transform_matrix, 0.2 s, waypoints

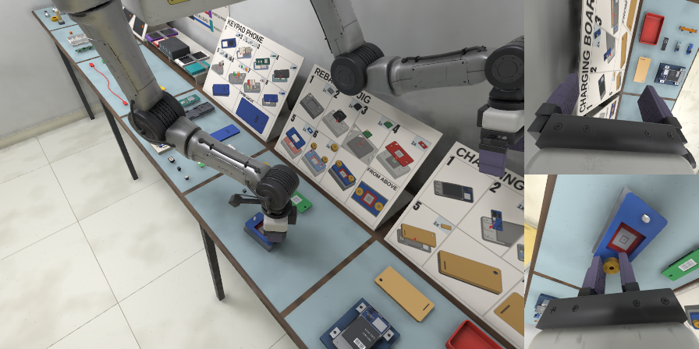R 344 -49 51, -1 0 -100, -74 67 0, 24. L 617 274 329, 38 0 -93, 0 -100 0, 94. Base. Camera 683 -358 747, -54 43 -73, 62 79 0
right matrix: -0.675 -0.738 -0.005 0.344 -0.738 0.675 -0.002 -0.049 0.005 0.002 -1.000 0.051; gripper: 0.024
left matrix: 0.926 -0.001 0.376 0.617 -0.002 -1.000 0.002 0.274 0.376 -0.003 -0.926 0.329; gripper: 0.094
base: 0.000 0.000 0.000

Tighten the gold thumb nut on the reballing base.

right gripper: 0.038
left matrix: 0.926 -0.001 0.376 0.617 -0.002 -1.000 0.002 0.273 0.376 -0.002 -0.926 0.329
